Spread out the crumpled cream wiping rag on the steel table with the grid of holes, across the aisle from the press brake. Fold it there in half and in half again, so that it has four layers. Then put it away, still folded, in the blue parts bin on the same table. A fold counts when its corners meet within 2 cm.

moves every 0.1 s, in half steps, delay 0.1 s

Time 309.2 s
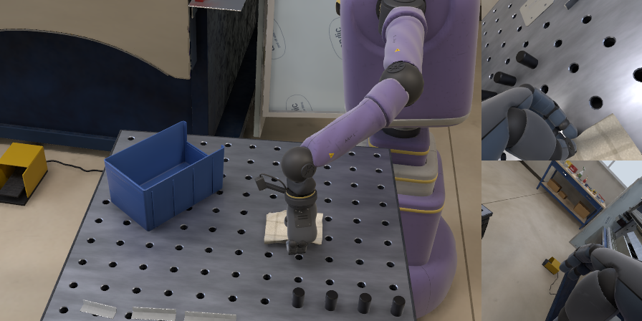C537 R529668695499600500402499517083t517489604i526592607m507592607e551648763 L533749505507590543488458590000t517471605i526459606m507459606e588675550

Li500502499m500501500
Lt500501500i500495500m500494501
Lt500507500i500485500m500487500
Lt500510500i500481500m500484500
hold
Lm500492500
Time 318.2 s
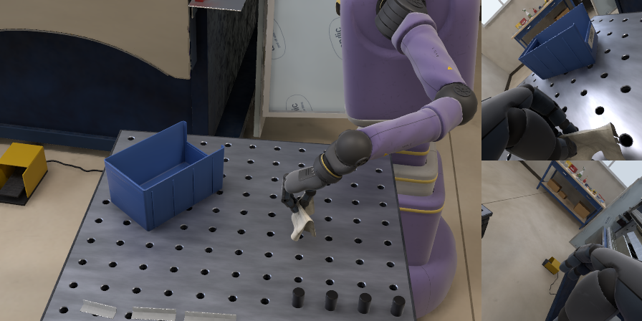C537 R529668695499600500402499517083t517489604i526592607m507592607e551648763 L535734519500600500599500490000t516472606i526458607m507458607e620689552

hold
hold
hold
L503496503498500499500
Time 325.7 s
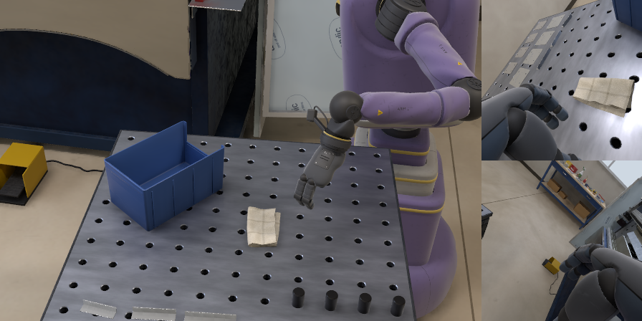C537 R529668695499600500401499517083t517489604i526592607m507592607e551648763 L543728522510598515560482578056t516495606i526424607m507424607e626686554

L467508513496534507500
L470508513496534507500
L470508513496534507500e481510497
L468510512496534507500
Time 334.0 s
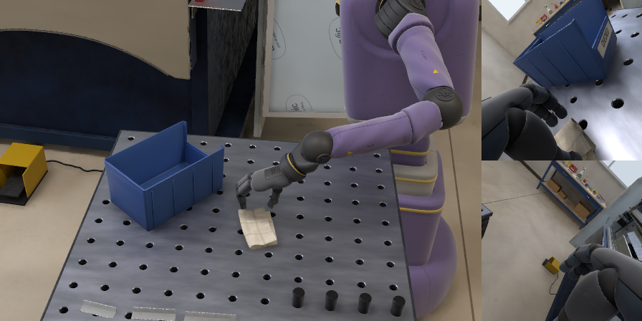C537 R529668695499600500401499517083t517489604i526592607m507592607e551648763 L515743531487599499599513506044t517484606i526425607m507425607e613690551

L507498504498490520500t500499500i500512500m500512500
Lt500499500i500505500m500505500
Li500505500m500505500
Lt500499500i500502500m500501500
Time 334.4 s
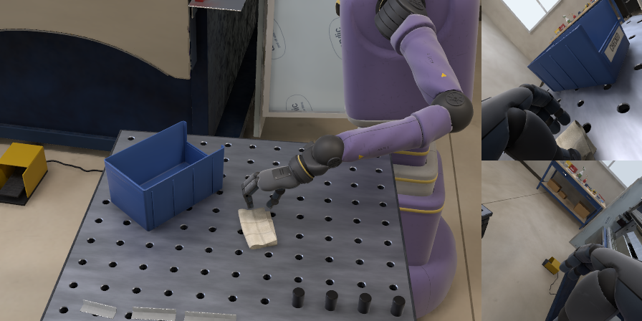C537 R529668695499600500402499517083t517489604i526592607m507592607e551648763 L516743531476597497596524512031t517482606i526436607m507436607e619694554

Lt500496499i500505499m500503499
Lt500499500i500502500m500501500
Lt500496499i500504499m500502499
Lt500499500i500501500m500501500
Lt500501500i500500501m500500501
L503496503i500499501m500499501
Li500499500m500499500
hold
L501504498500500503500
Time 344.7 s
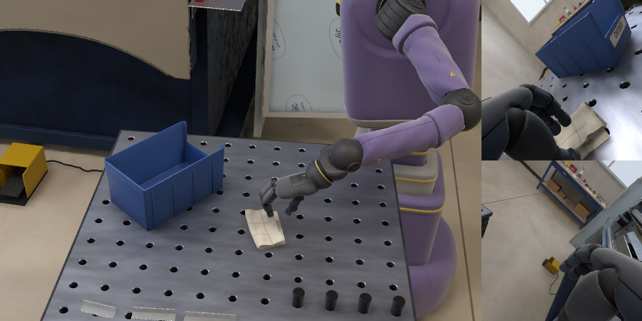C537 R529668695499600500402499517083t517489604i526592607m507592607e551648763 L526742525481598497597519515028t517482605i526439607m507439607e625694555

L486510501500500497500t500499500m500501500
L474520499500498494500t500496500i500504499m500502500
L480524498501498496500t500500501i500501500m500501500
L494524500i500499500m500499500
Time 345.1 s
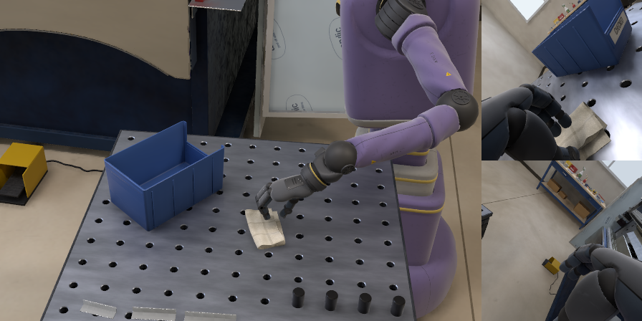C537 R529668695499600500402499517083t517489604i526592607m507592607e551648763 L523745524483598497597517516023t517479605i526441606m507441606e621693554

L502518501t500501500
L502512501
L502504501
L504504501
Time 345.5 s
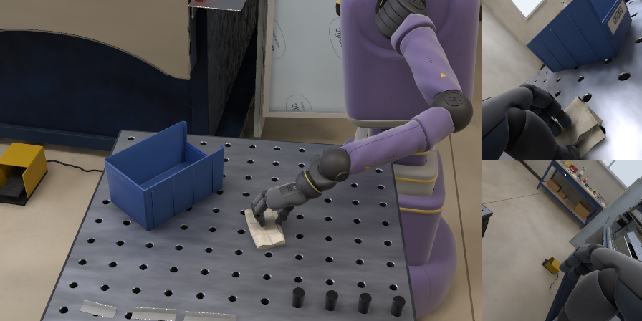C537 R530668695499600500401499517083t517489604i526592607m507592607e551648763 L522750524483599498597517516023t517479605i526440606m507440606e619694553

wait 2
Lt500502501i500497501m500497501
Li500496501m500496501
Li500496501m500496501
Li500496501m500496501
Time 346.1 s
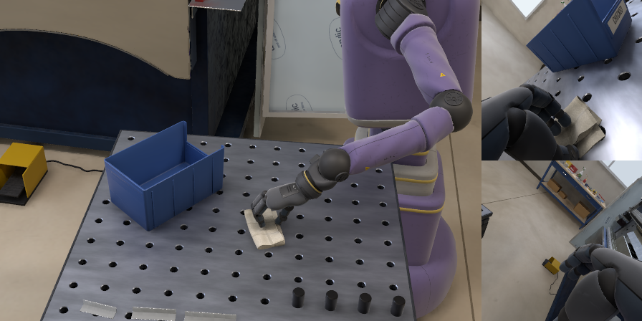C537 R529668695499600500402499517083t517489604i526592607m507592607e551648763 L522750524484599498597517516025t517478605i526438607m507438607e619694553

Li500496501m500496501
Li500496501m500496501
Li500496500m500496500
Li500496500m500496500
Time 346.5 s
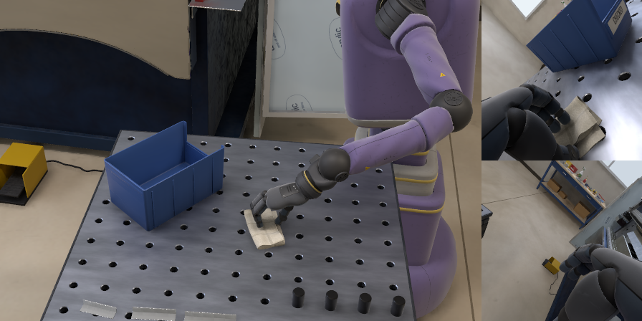C537 R529668695499600500402499517083t517489604i526592607m507592607e551648763 L522750524484599498597517516030t517478606i526433608m507433608e619694553

Li500496500m500496500
Li500496500m500496500
Li500496500m500496500
Li500496500m500496500
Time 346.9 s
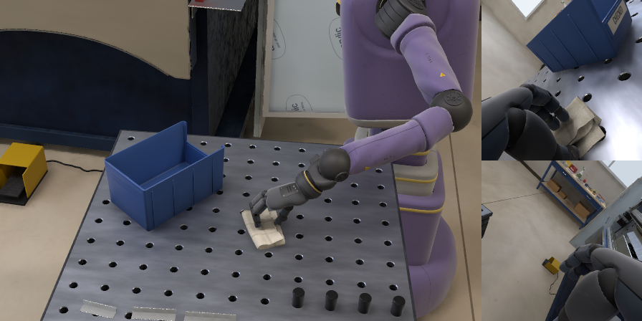C537 R529668695499600500402499517083t517489604i526592607m507592607e551648763 L522750524484599498597517516035t517479606i526428608m507428608e619694553

Li500496500m500496500
Li500496500m500496500
Li500496500m500496500
Li500496500m500496500
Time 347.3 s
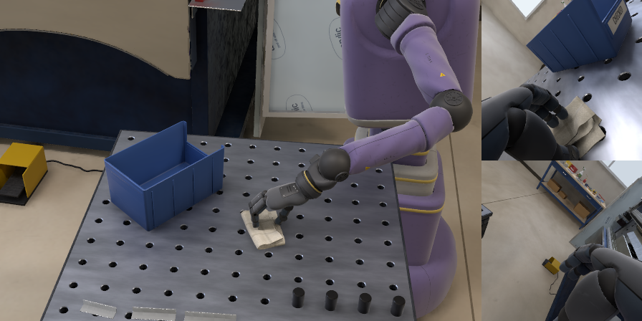C537 R529668695499600500402499517083t517489604i526592607m507592607e551648763 L522750524484599498597517516040t517479606i526424608m507424608e619694553

L504504501499500504500i500496500m500496500
L504504501499500507500i500496500m500496500
L506504502t500501500i500496500m500496500
Li500497499m500497499
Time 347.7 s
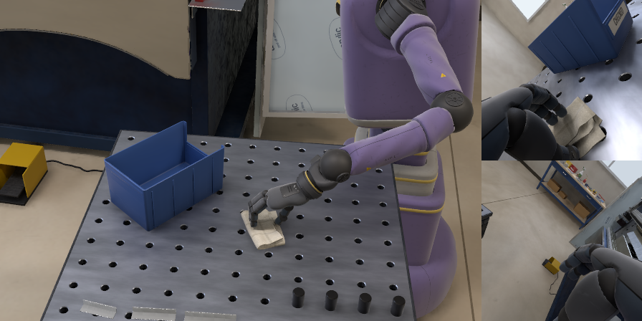C537 R530668695499600500402499517083t517489604i526592607m507592607e551648763 L522749524481598497597519516045t517479606i526419608m507419608e620695554

L504504501499500502500i500497499m500497499
Li500497499m500497499
Li500497499m500497499
Li500496499m500496499
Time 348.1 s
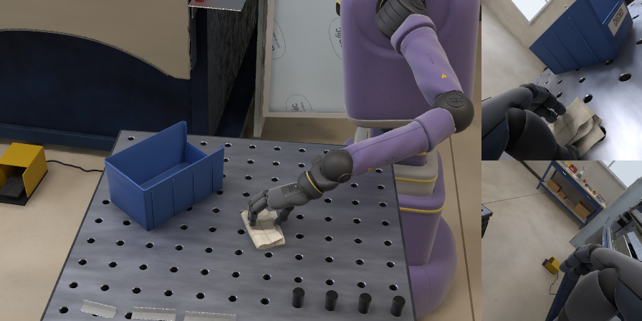C537 R529668695499600500402499517083t517489604i526592607m507592607e551648763 L522750524480598497597520516048t517478605i526415607m507415607e620695554

Li500496499m500496499
Li500496499m500496499
Li500497499m500497499
hold
hold
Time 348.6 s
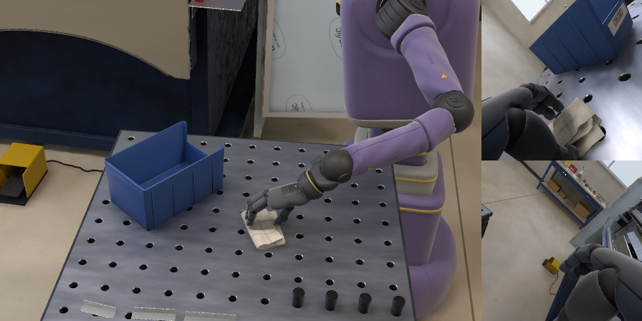C537 R529668695499600500402499517083t517489604i526592607m507592607e551648763 L522750524480598497597520516054t517478605i526409606m507409606e620695554

Li500499500m500499500
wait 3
L504486501
L504472501
L502474501
Le499506502
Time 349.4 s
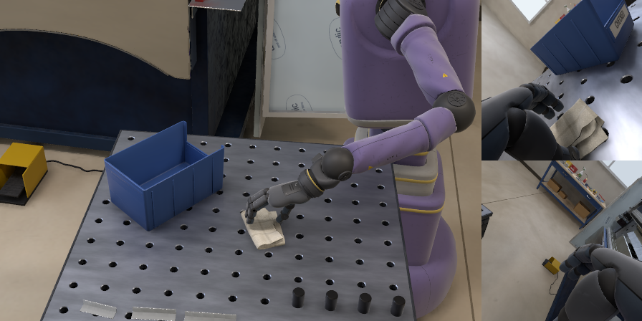C537 R529668695499600500402499517083t517489604i526592607m507592607e551648763 L522747524480598497597520516056t517479606i526408606m507408606e621694554

hold
hold
L488494514502500491500t500520500i500510501m500510501
L472492526503500481500t500522500
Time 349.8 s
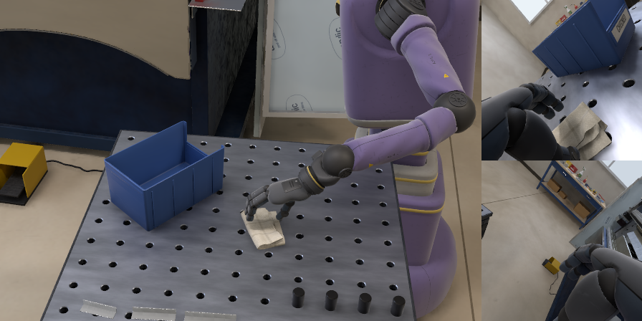C537 R529668695499600500402499517083t517489604i526592607m507592607e551648763 L522746524480598497597520516056t517480606i526408606m507408606e621695554

L464492532503502479500
L469492529502500480500
L483494517502500489500
L496494507501500496500
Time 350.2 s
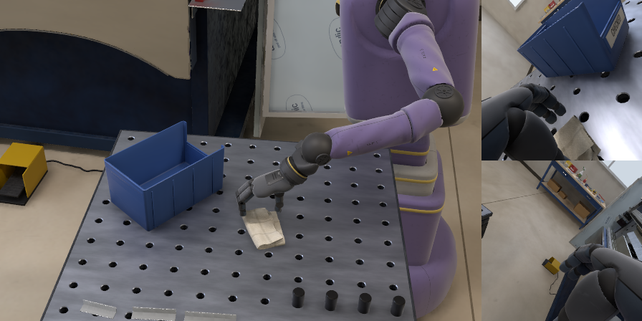C537 R529668695499600500401499517083t517489604i526592607m507592607e551648763 L515745530494600499599506516068t517500606i526417607m507417607e611688551

hold
hold
hold
hold
L503512500501496498500
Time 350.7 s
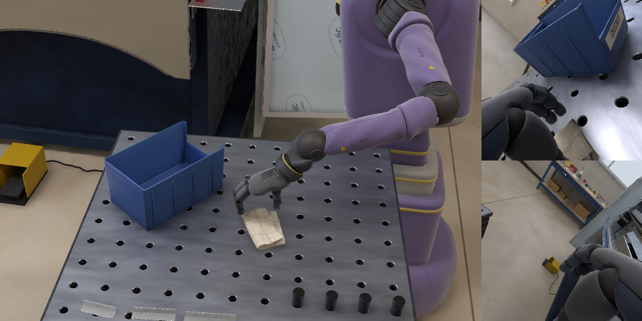C537 R529668695499600500402499517083t517489604i526592607m507592607e551648763 L514745530497600499599504516068t517501606i526418607m507418607e610687550

L503528500501492496500
L503528500
L503520500498496499500
L503508500500498500500e496508502
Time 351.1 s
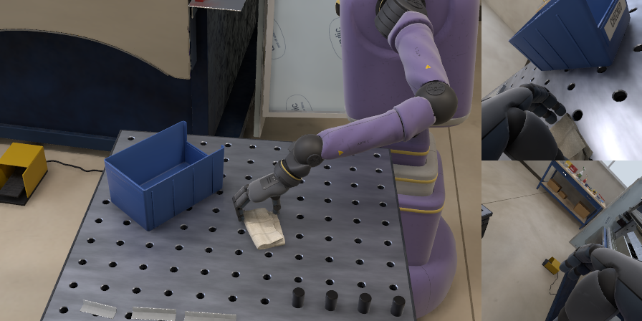C537 R529668695499600500402499517083t517489604i526592607m507592607e551648763 L515750530499600500598501519068t517501606i526418607m507418607e608686550

L504504501e494506500
Le497502500
hold
Lt501494500i500505500m500505500
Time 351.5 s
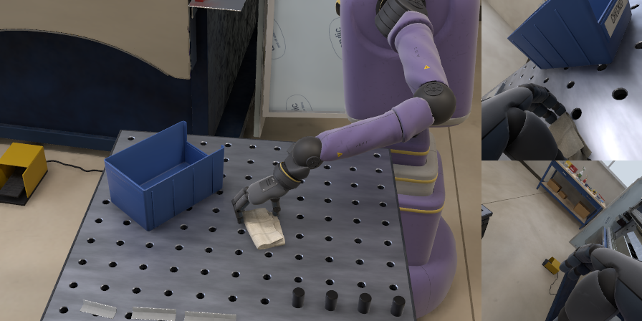C537 R529668695499600500402499517083t517489604i526592607m507592607e551648763 L514751530499600500598501520069t516502605i526418607m507418607e608687550

hold
L504502501t500494500
Lt500494501i500503500
Lt500491501i500506500m500503500
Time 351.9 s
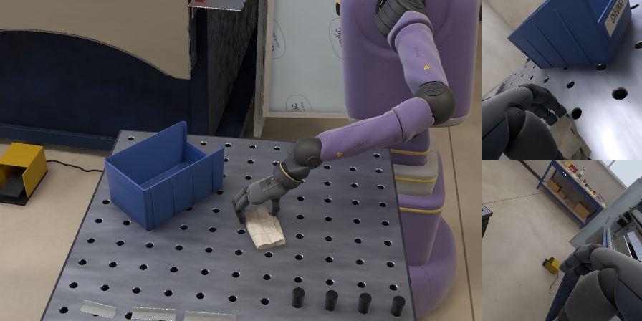C537 R529668695499600500402499517083t517489604i526592607m507592607e551648763 L514751530499600500598501520062t517499605i526422607m507422607e608687550

Lt500488501i500508500m500504500
hold
Lt500490500m500502500
Lt500493500
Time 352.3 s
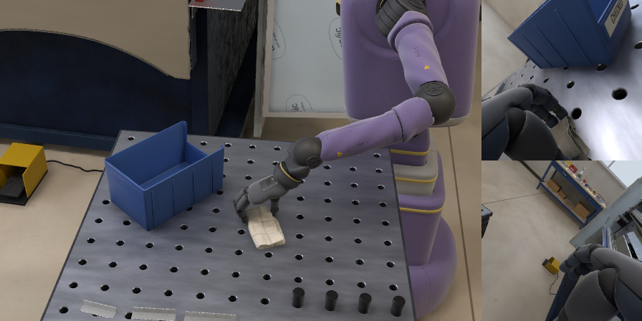C537 R530668695499600500402499517083t517489604i526592607m507592607e551648763 L514751530499600500598501520052t517494606i526427607m507427607e608687550

Lt500495500i500502500
hold
Lt500497500i500501500
hold
Lt500498500
Li500500499
hold
Lt500498500
hold
L504502501500500497500
L503500500502500489500
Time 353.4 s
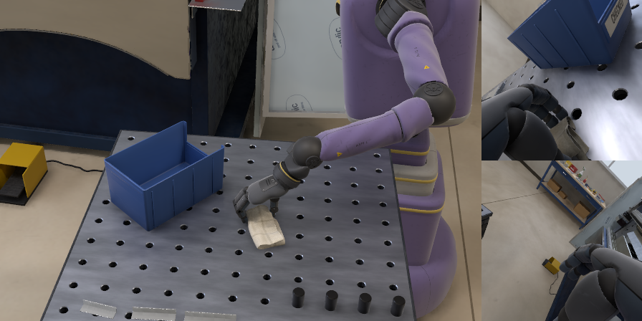C537 R529668695499600500401499517083t517489604i526592607m507592607e551648763 L514751530499600500598501520051t517494606i526428606m507428606e607687550

L500494500504500480500
L500492500505500473500i500500501
L500492500505502473500e447466496
L502494501503502484500
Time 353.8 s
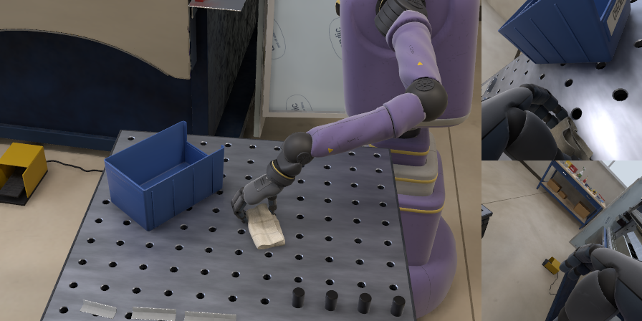C537 R529668695499600500402499517083t517489604i526592607m507592607e551648763 L514750530512599503597487520049t517492606i526428606m507428606e601684549

hold
L506500502
hold
Lt500501500
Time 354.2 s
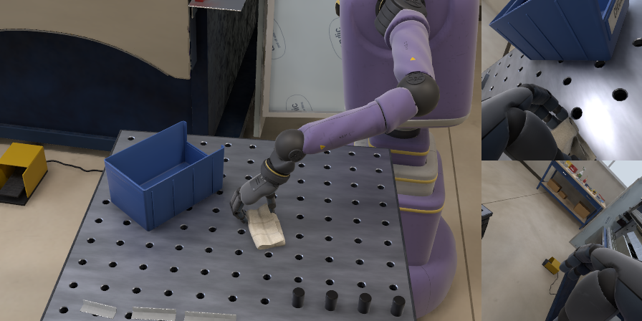C537 R530668695499600500402499517083t517489604i526592607m507592607e551648763 L514749530519598504596481520049t517492606i526427607m507427607e598681549

Lt500506500i500495500m500495500
Lt500514499i500486500m500488500
Lt500517498i500481500m500482500
Lt500514498m500483500
Lm500485499
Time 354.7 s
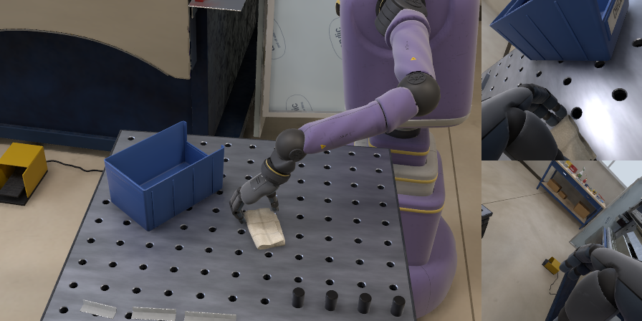C537 R530667695499600500402499517083t517489604i526592607m507592607e551648763 L514749530519598504596481520069t517503605i526419607m507419607e598681549

Lm500489498
Lm500490498
hold
hold
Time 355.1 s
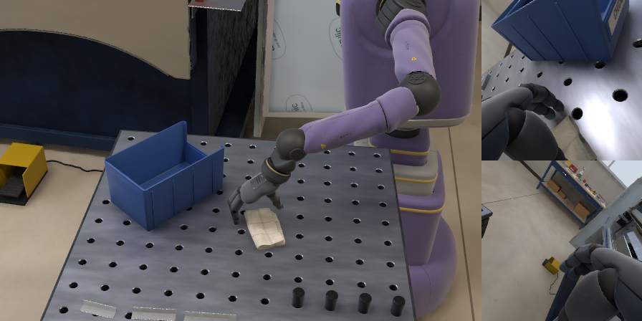C537 R530668695499600500402499517083t517489604i526592607m507592607e551648763 L514749530518598503596482520083t517511604i526408606m507408606e598681549

hold
hold
hold
Lm500495499
hold
hold
hold
Lm500496499
hold
hold
hold
hold
Lm500497499
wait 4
Lm500497500
Lm500498500
hold
hold
hold
L506500502
L510486504501500498500
L516472503500500503500m500499500
L520456504497500516500m500501500
